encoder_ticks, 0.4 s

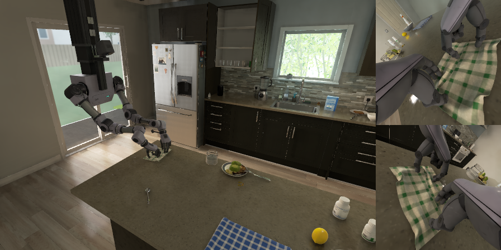R joints 30 -15 63 11 -64 -38, 617 -61 15, -2 4 -100, 76 65 1, 48, tips 15 15 124, 23 78 126, 5 79 125, -11 40 66, -27 38 60. L joints 34 -15 56 10 -59 -32, 640 62 15, -1 -5 -100, -82 58 -2, 49, tips 15 -14 124, 23 -78 125, 5 -78 125, -11 -41 66, -27 -38 59. Torso joints 600. Base. Camera 1476 -1218 852, -40 84 -37, 90 43 0
2393,1879,2765,2176,1317,1621,48,15,15,124,23,78,126,5,79,125,-11,40,66,-27,38,60,2435,1882,2688,2157,1378,1683,49,15,-14,124,23,-78,125,5,-78,125,-11,-41,66,-27,-38,59,600,0,0,2048

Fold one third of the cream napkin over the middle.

2392,1879,2764,2174,1315,1622,48,14,15,124,23,78,126,5,78,126,-11,39,66,-27,38,60,2432,1882,2689,2158,1377,1683,48,15,-15,124,23,-78,125,5,-79,125,-11,-41,65,-27,-38,59,600,-14,14,2034
